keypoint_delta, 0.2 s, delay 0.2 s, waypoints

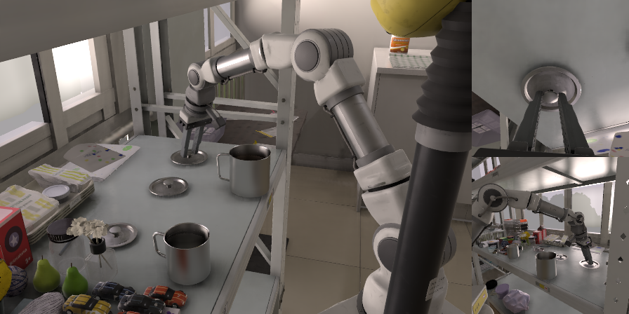R -128 461 1053, -22 94 27, -77 1 -64, 25. Camera 485, 0 41 91, 100 0 0

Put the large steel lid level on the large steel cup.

R502484499479500482518499514
